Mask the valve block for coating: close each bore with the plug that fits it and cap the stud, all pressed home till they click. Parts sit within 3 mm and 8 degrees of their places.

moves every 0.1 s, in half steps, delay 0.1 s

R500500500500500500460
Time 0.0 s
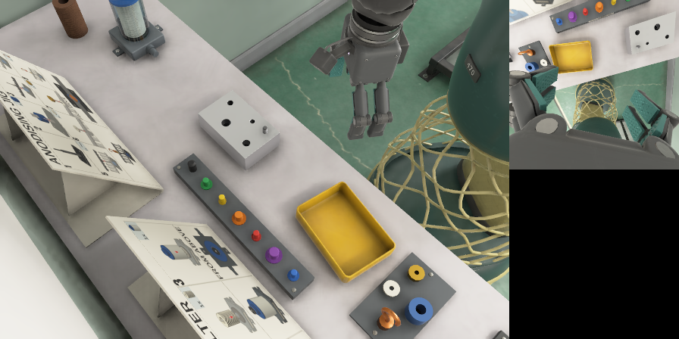C560 R538638359500600500485500599112e603529446

R488508502500498500460e478504507
R468518503500496500460e446512517
R444530509500494500460e428520516
R426540512500492500464
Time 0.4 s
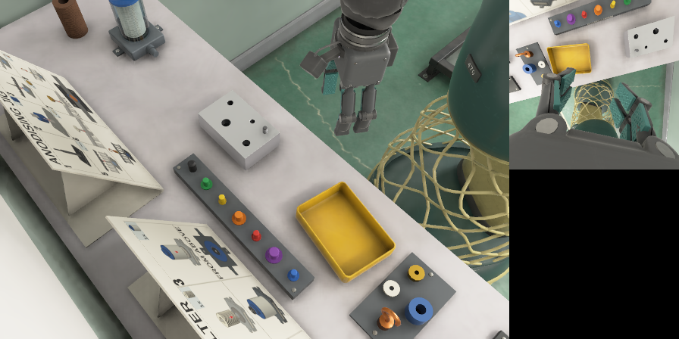C560 R531642360500600500482500598057e593532449

R418546512500492500500
R416548512500492500500
R414550514500490500500
R412552514500490502500
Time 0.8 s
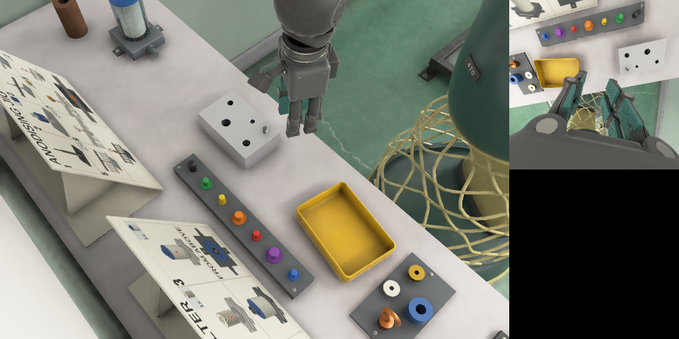C560 R512653363501600500475500597036e577539448

R410552512500492502500
R412552510500492502500e430546496
R414552512500492502500
R414552514500492502500
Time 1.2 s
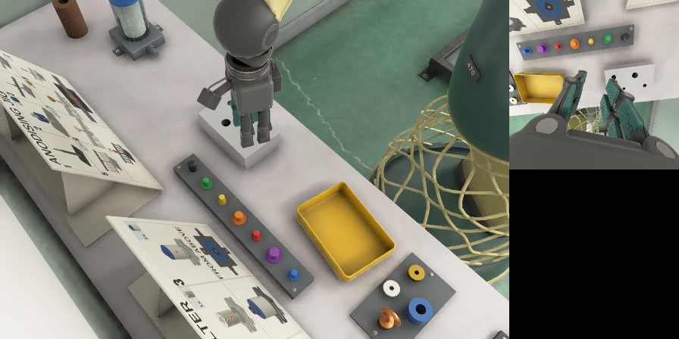C560 R493664366501600500469500595036e561550446

R414550514500492502500
R414550514500492502500
R420554516498492502500
R428562516498492502500
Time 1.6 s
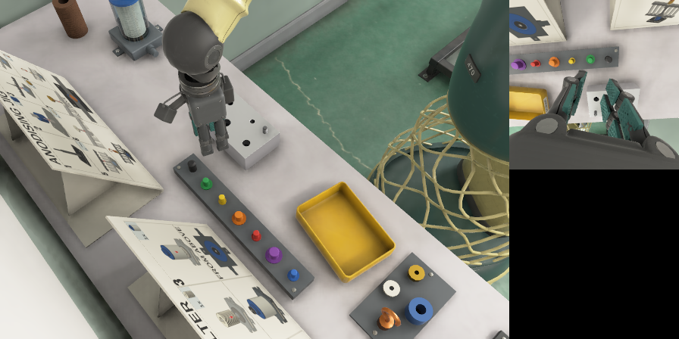C560 R474676369501600500463500593036e547562446

R444568515500492502500e450554501
R464566507500490502500
R482554504500492502500
R494536500500496502500
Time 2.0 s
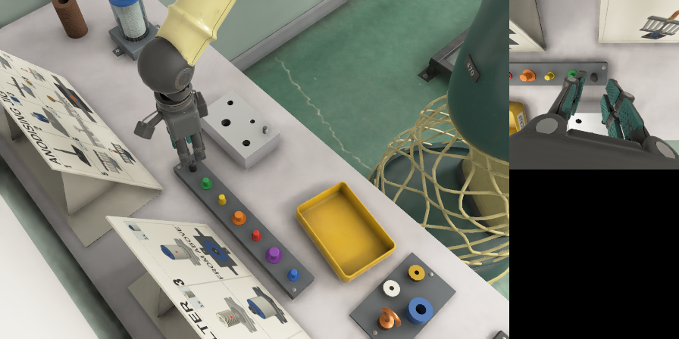C560 R465690371501600500457500590036e538572445

R500522500
R500514500
R500506500
hold
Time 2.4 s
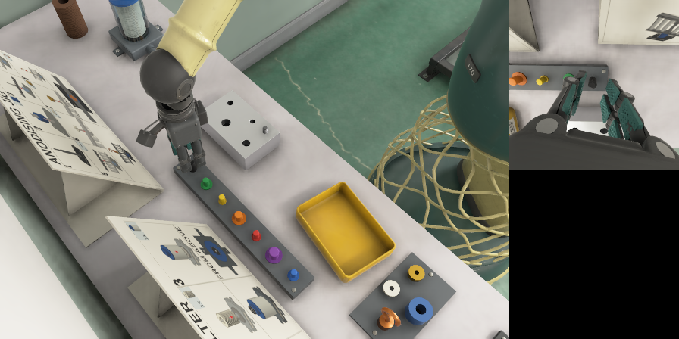C560 R465694371500600500456500590036e537573444

hold
hold
hold
R502512498
R504524498
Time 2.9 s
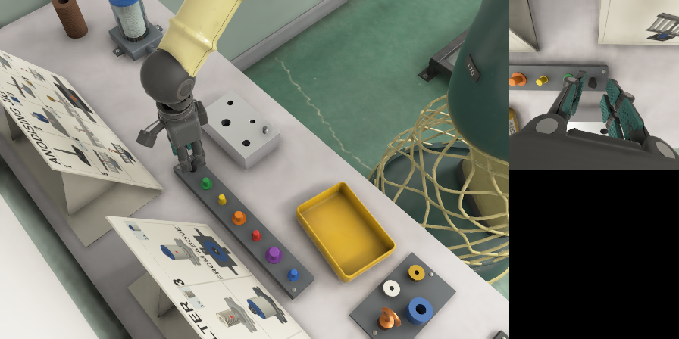C560 R465695371500600500457500590036e537574444

R502532498
R498530498500498500500
R500522498
R500512500
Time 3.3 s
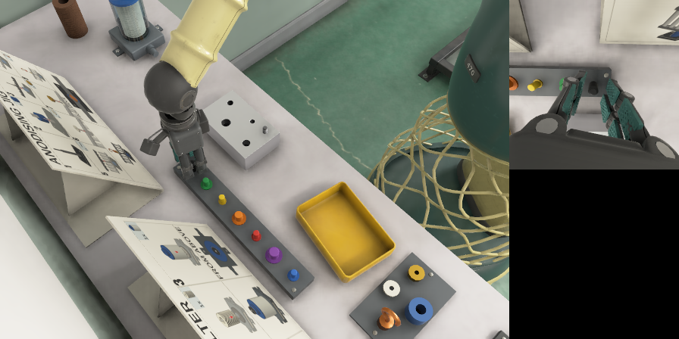C560 R465701371500600500456500590036e535577442

R502504500
hold
R500500498
R500500498500500500464
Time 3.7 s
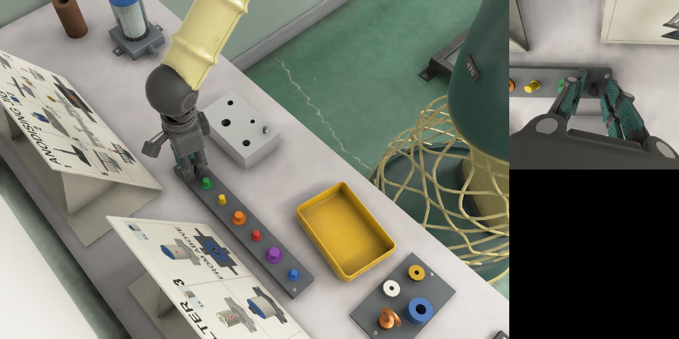C560 R465702371500600500456500590036e535577442

R500500500
hold
hold
hold
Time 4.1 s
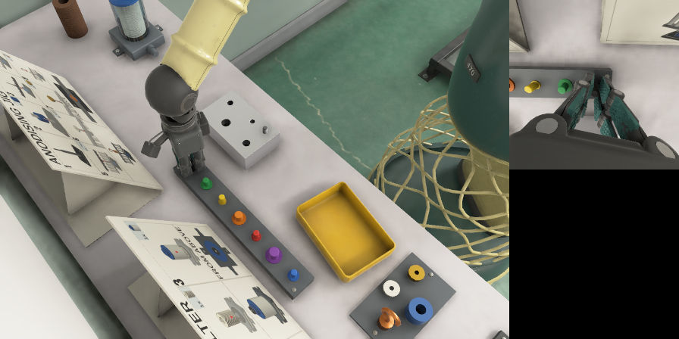C560 R465702371500600500456500590012e535577442

hold
R502474498
R502448498
R508430500e520468519
R516428506e523462525
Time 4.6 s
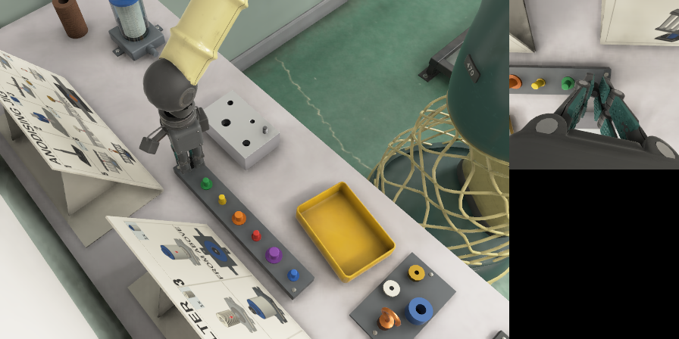C560 R466694371500600500456500590012e538572444

R534438517e533452529
R557454526e539446531
R571476532e541446531
R577492536e539452531
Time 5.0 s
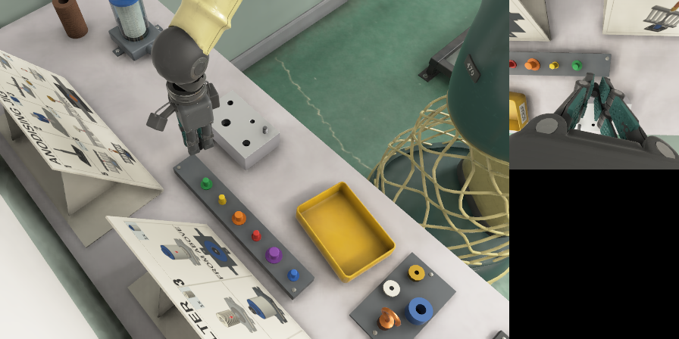C560 R475682375499600500456500590012e547561451

R577500538
R577500538
R577500536
R575500534
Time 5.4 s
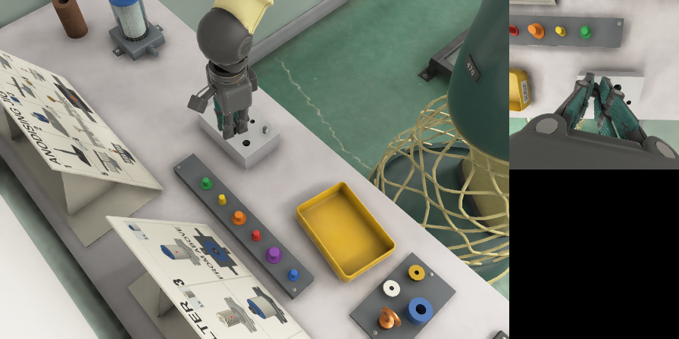C560 R492682383499600500456500590012e556551457

R561506530
R543514521
R524522513
R510522504
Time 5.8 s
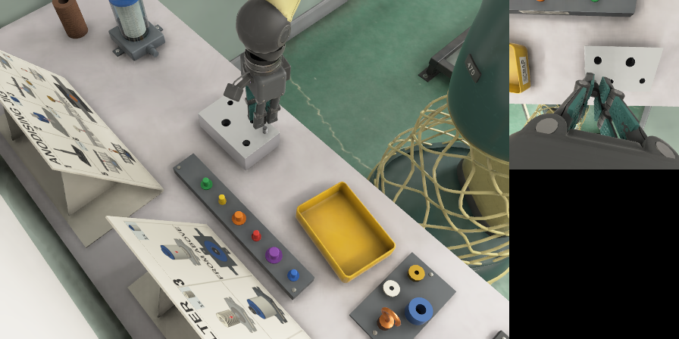C560 R504684389500600500456500590012e561547458

R502516500
R500510498
hold
hold
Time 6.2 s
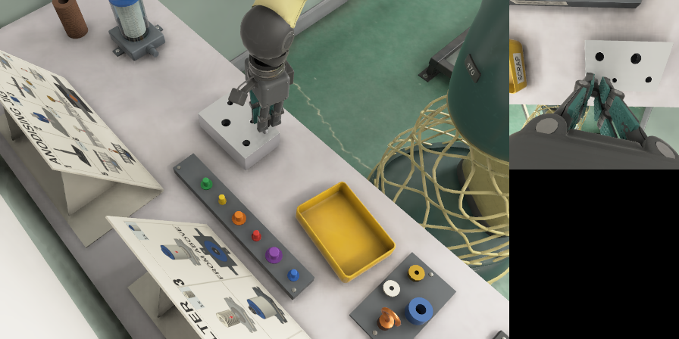C560 R505687389500600500456500590012e560548457

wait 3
R498502502
R496504504e492506508
R496508504
R498510502
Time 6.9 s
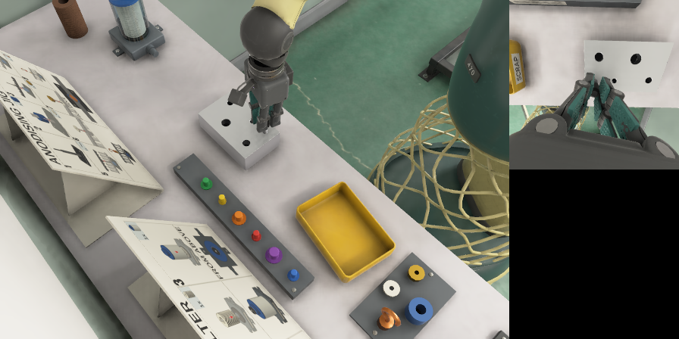C560 R504688389500600500456500590012e559549458

R500510498
R500510498
R500512500
R500512502
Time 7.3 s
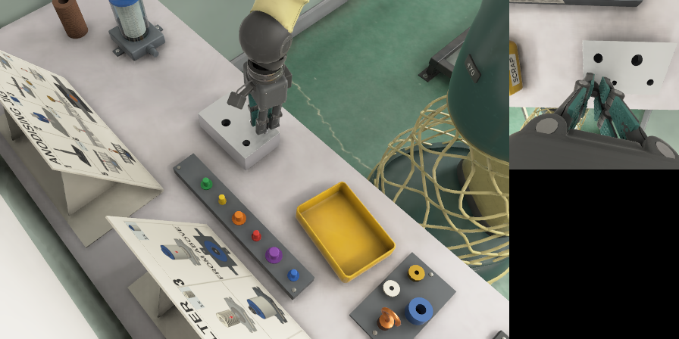C560 R504690389500600500456500590012e558550457

R500514502
R498516500
R500512500
R500512500
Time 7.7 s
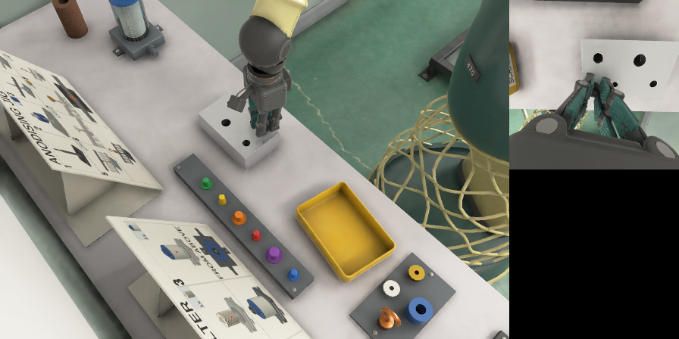C560 R504693389501600500456500590012e557551456

R498512500
R498510500
R498512500
R498516500
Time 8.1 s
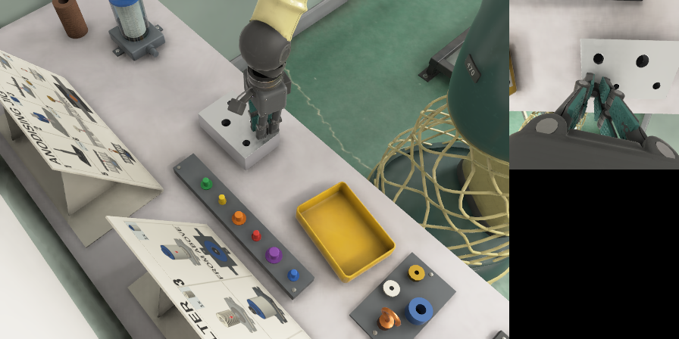C560 R504695389500600500456500590012e556551455

R498500500
R498500500
hold
hold
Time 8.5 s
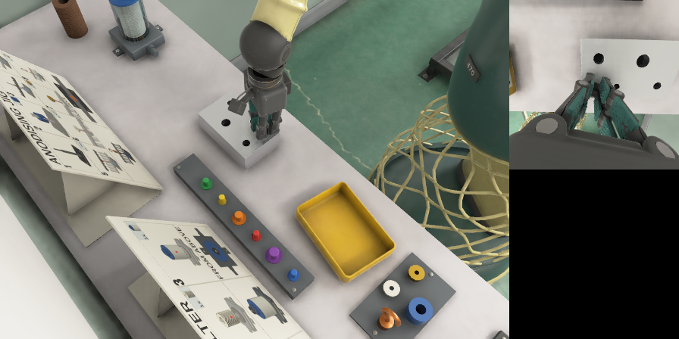C560 R504695389500600500456500590012e556551456

hold
hold
R498500500500500500514
R498500500500500500512
hold
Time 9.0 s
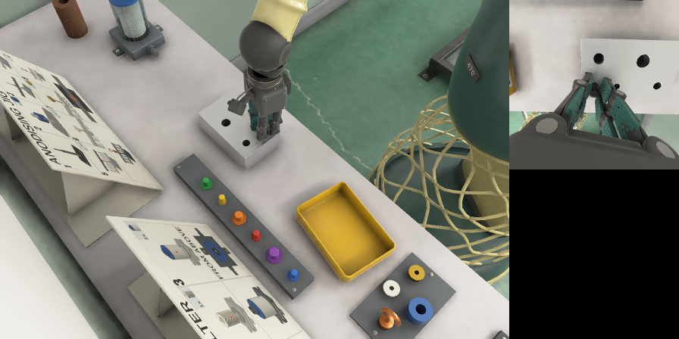C560 R504695389501600500456500590024e556552456

hold
hold
R500482500
R500460498
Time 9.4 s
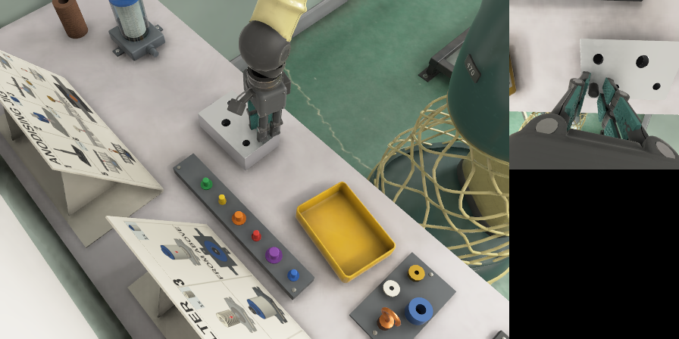C560 R504694389500600500456500590024e557551456

R497448480
R489450456500500500512
R480470435
R476494423
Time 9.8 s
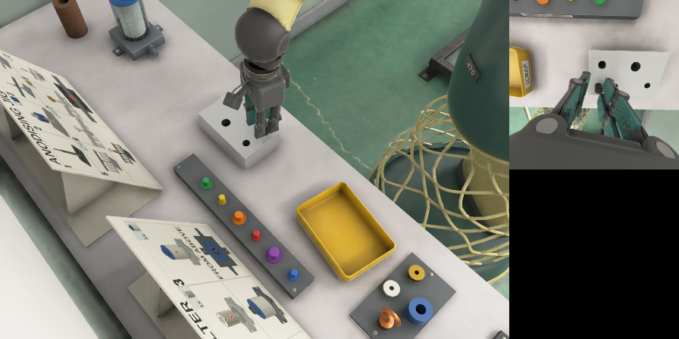C560 R501684381500600500456500590036e559550454

R472508419
R470508419e476536443
R470508419e475538445
R472510417e477540443
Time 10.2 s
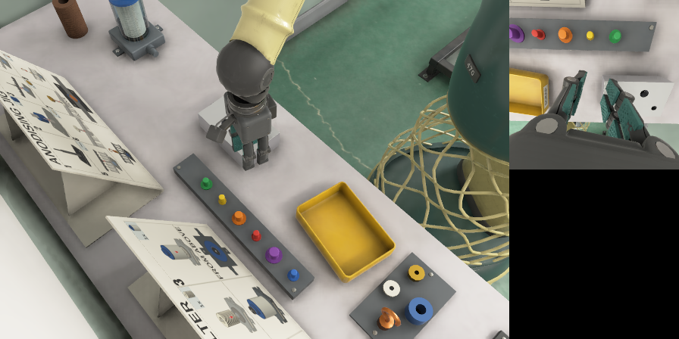C560 R495685363501600501456500590036e554558441

R472510417e481542443
R474510419e483542444
R476518427e483544448
R478526439e483544452
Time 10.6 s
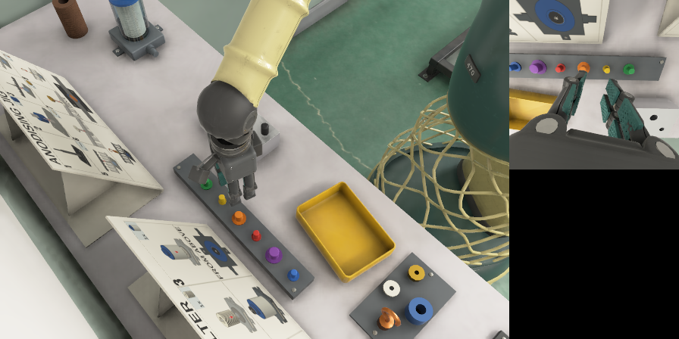C560 R489688346501600501456500590036e549567428

R485528460e487534466
R495526480e492520482
R500520494e496510492
R500512498e498504498
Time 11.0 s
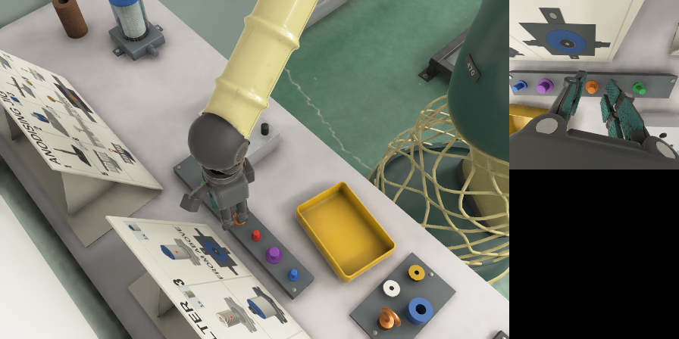C560 R487694340501600500456500590036e547573422

hold
hold
hold
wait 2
R502514502
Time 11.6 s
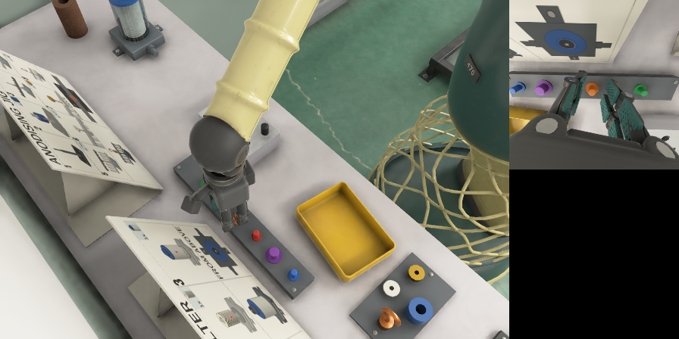C560 R487694340500600500456500590036e547573422

R504526502
R502532502
R502528502
R502522500
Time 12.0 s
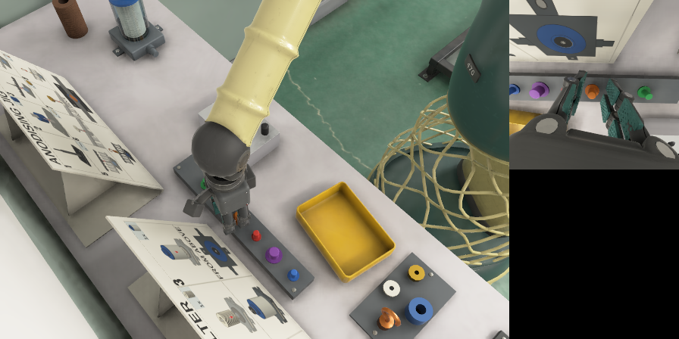C560 R487700340501600500456500590036e546576421

R502514500
hold
hold
R500498500500500500464
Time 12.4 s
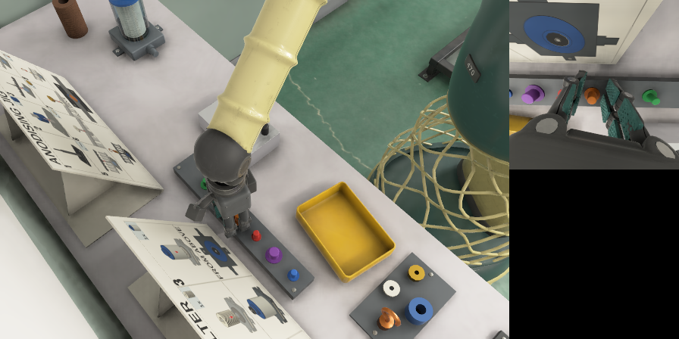C560 R488702340500600500456500590036e545576421

R500500500
hold
hold
hold
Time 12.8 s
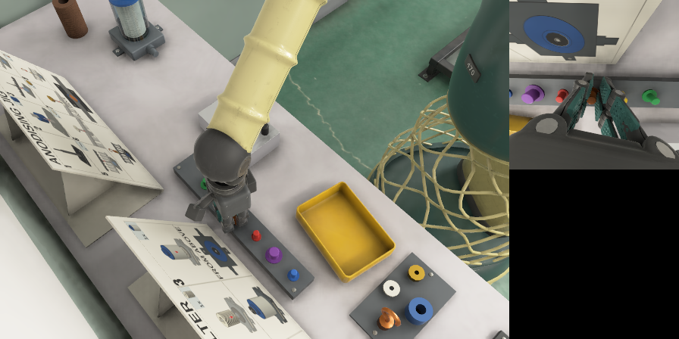C560 R488702340501600500456500590014e545577421

hold
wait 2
R500476500
R500452502
R498428512
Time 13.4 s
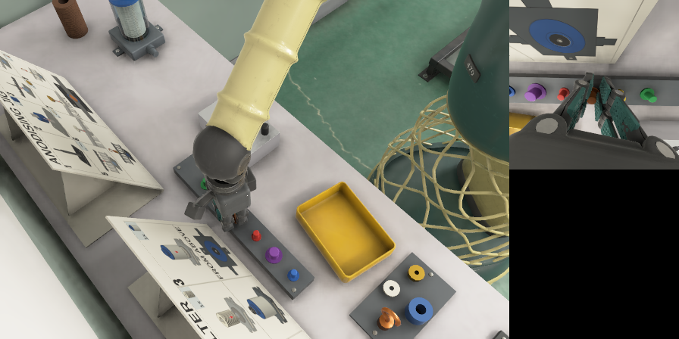C560 R487697340500600500456500590014e547574422

R495420526e515460538
R492438558e508458558
R490464588e504460572
R485484604e498466576
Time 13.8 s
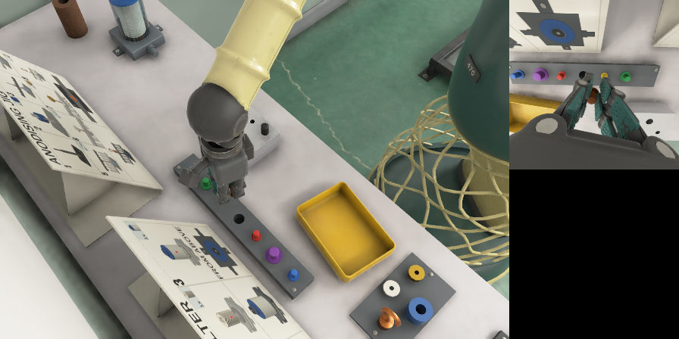C560 R486684352500600500456500590014e549564434

R483494610e496470576
R483498612e496476578
R483498612e500478578
R483500604e500482572
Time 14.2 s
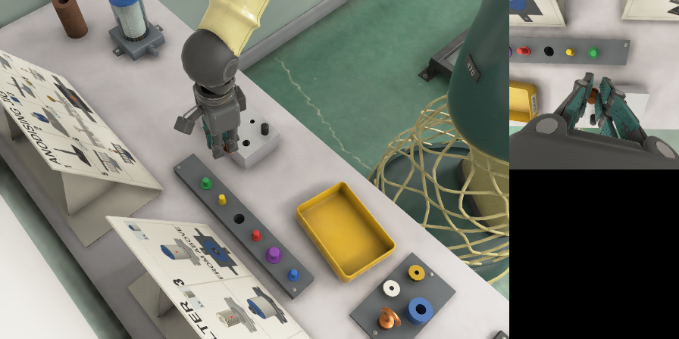C560 R482683377500600499456501590014e549559452

R486502594e498488562
R488508572e499494546
R493514550e495500528
R495520524e494504510
